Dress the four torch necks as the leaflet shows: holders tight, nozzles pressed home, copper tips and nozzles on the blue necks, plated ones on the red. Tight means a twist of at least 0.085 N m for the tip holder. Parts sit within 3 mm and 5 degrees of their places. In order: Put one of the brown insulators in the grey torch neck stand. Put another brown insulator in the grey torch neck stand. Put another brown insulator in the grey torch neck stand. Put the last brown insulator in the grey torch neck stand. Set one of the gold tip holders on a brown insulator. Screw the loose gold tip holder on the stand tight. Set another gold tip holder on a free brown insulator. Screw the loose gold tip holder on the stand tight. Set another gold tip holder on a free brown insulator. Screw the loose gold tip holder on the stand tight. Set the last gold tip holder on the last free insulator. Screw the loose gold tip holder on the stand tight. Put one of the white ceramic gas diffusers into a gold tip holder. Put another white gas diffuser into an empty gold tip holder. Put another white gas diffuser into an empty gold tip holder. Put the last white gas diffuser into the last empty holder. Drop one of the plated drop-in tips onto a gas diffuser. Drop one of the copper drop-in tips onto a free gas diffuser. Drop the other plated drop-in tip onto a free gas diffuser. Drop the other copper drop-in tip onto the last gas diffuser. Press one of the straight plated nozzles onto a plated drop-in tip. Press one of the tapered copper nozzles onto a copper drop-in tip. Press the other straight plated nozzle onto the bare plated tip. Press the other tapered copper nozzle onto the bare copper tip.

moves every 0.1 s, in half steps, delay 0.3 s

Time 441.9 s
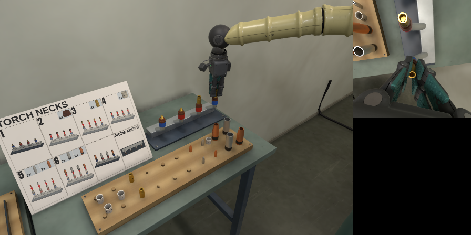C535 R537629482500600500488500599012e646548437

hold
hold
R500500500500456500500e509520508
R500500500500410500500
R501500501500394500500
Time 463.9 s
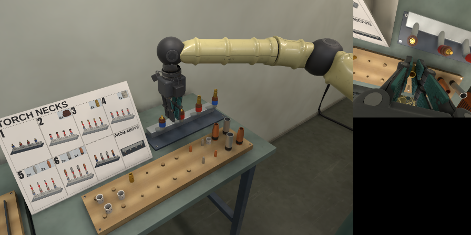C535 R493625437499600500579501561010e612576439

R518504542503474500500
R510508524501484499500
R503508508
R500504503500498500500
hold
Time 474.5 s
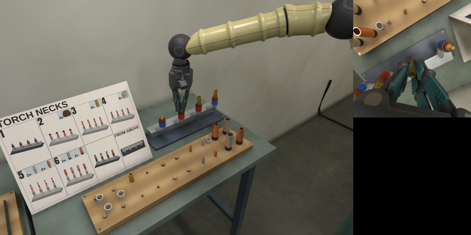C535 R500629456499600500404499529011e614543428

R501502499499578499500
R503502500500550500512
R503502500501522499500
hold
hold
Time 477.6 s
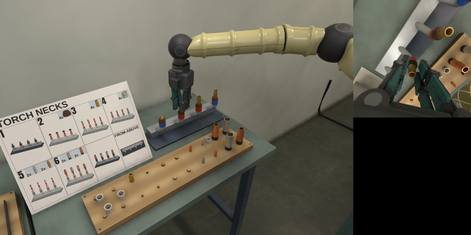C535 R500629456500600500587500452023e619566439

R499500499500396500500
R500498500500400500500
R500500500501414499500
R500500500501432501477
R499500499500460500500
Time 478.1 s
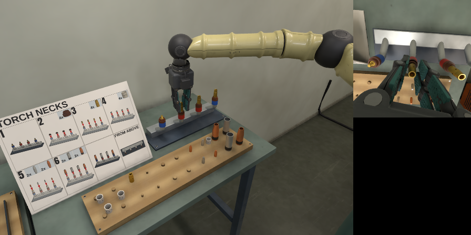C535 R500629456500600500589500546023e619571440

R501500499500486500500
hold
R500500500500502500500
R500500500500534500500
R500500500500576500500
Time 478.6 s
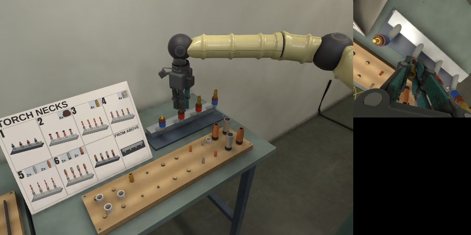C535 R500630456500600500554500584011e619573441

R501500499500598500500
R501500499500604500500
R501500499500604500500
R501500499500604500500
R501500499500606500500
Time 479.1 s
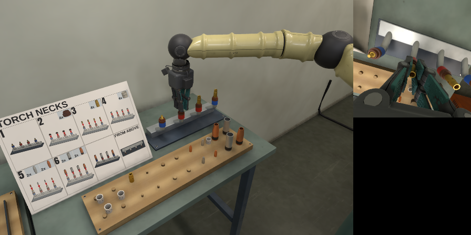C535 R500630456500600500586500550011e619570440

R501500499500606500500
R501500499500606500500
R501500499500606500500
R501500499500606500500e497484494
R501502499500606500500
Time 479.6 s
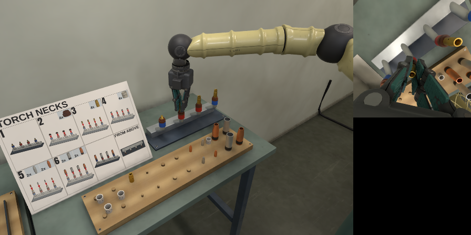C535 R500630456500600500590500456010e619565438

R501502499500606500500
R501502499500604500500
R501502499500604500500
R501502499500606500500
R501502499500606500500
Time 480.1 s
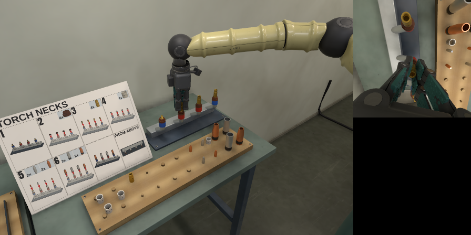C535 R500630456500600500512500401010e618560437

R501502499500606500500
R501502499500606500500
R501502499500606500500
R501502499500604500500
R501502499500604500500
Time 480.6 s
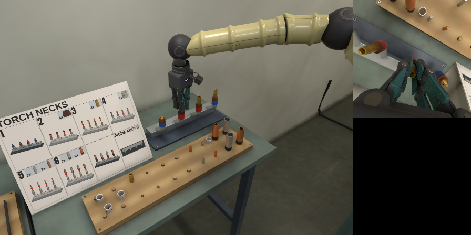C535 R500629456500600500424500435010e616552433

R501502499500608500500
R501502499500610500500
R501502499500610500500
R501504499499610499500
R501504499499600499500
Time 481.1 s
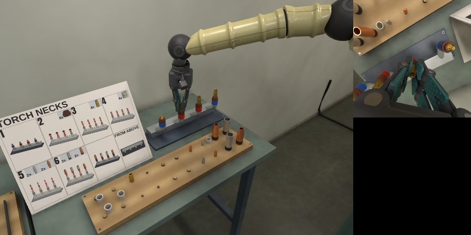C535 R500629456500600500404500529010e614544429

R501504499500578500500
R503504500500550500512
R503504500500522497500
hold
hold
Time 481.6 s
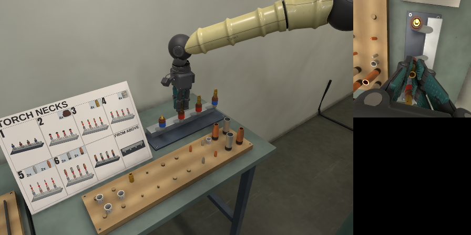C535 R500629456499600500466500594010e610535422

R499498499
hold
hold
hold
R500500500500454500500
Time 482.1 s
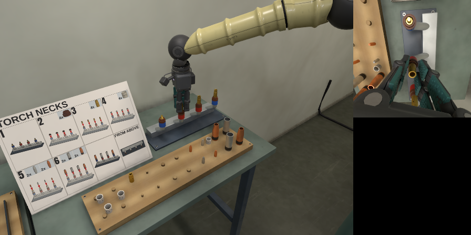C535 R500630456500600500475500597023e609535421

R500500500499406501500
R500500500499390501500
R500500500500390500500
R500498497501390501500
R499500499500392500500
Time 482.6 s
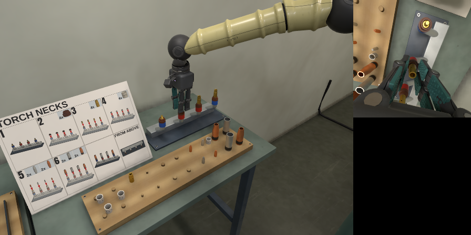C535 R500630456500600500436500577022e611538424

R500500500500392500500
R500500500500394500500
R500500500500394500500
R499500499500392500500
R499500499500394500500
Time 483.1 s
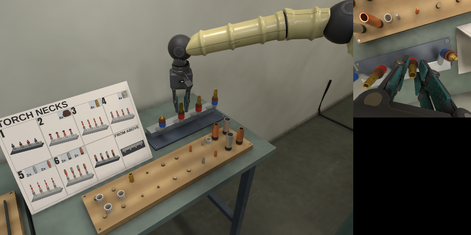C535 R500630456500600500401500485022e615548431

R500500500500394500500
R500500500500394500500
R500500500500394500500
R500500500500394500500
R499500499500394500500
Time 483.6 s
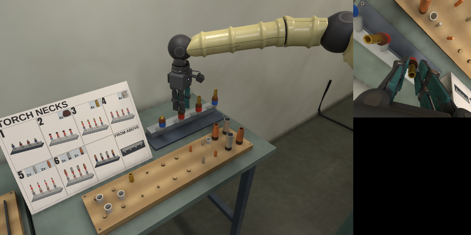C535 R500630456500600500459500409022e617556435

R499500499500394500500
R500500500500396500500
R500500500500398500500
R501500499500398500500
R499500499500398500500
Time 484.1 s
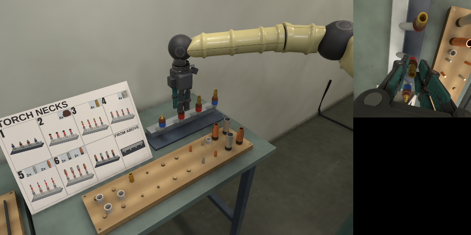C535 R500630456500600500554500416022e619563438

R500500500500398500500
R500498500500398500500
R500500500501400499500
R500500500501400499500
R499500499500410500500
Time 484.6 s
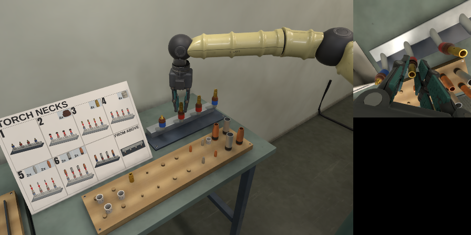C535 R500630456500600500600500497022e619568439

R500500500500428500477
R500500500500454500500
hold
hold
hold
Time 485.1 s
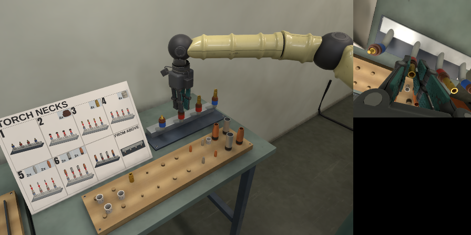C535 R500630456500600500572500569012e619572440

R501500499500528500500
R501500499500568500500
R501500499500596500500
R501500499500604500500
R501500499500604500500
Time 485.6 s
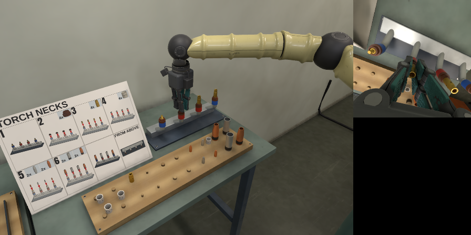C535 R500630456500600500579500561011e619572440

R501500499500606500500
R501500499500606500500
R501500499500606500500
R501500499500606500500
R501500499500606500500
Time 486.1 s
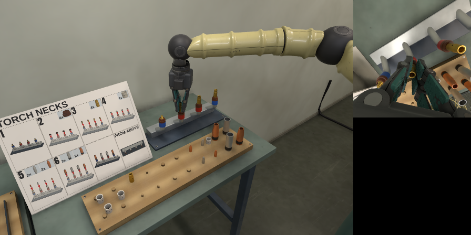C535 R500630456500600500595500469011e619567439

R501500499500604500500e497482494
R501500499500604500500
R501500499500606500500
R501500499500606500500
R501500499500604500500
